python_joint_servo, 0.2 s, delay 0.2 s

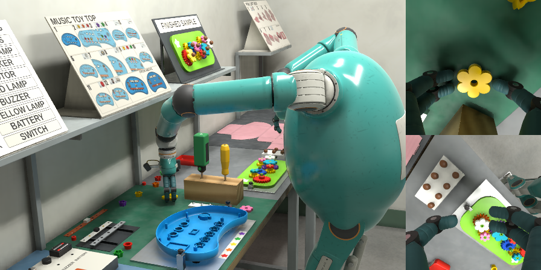R joints 79 103 -92 136 86 -64 -90, 282 -359 122, 0 0 -100, -77 64 0, 43, tips 0 -31 130, 12 29 131, -12 30 131. L joints 88 40 -102 74 -83 59 -6, 519 158 5, 0 0 -100, 56 -83 0, 55, tips 0 37 134, 12 -35 135, -12 -36 135. Torso joints 485. Base. Camera -385 1658 677, 44 -86 -25, -89 -45 -3
right.servo_j([1.383, 1.789, -1.598, 2.369, 1.498, -1.122, -1.565])
right.gripper.move(0.043)
right.move_thumb(0.000, -0.031, 0.130)
right.move_index(0.012, 0.029, 0.131)
right.move_middle(-0.012, 0.030, 0.131)
left.servo_j([1.534, 0.704, -1.776, 1.298, -1.446, 1.037, -0.104])
left.gripper.move(0.055)
left.move_thumb(0.000, 0.037, 0.134)
left.move_index(0.012, -0.035, 0.135)
left.move_middle(-0.012, -0.036, 0.135)
torso.move(0.485)
base.move(0.000, 0.000, 0.000)

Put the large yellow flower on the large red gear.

right.servo_j([1.385, 1.787, -1.596, 2.367, 1.500, -1.124, -1.565])
right.gripper.move(0.044)
right.move_thumb(0.000, -0.031, 0.129)
right.move_middle(-0.012, 0.029, 0.131)
left.servo_j([1.521, 0.693, -1.777, 1.278, -1.452, 1.028, -0.111])
left.move_thumb(0.000, 0.036, 0.134)
left.move_index(0.012, -0.036, 0.135)
left.move_middle(-0.012, -0.035, 0.135)
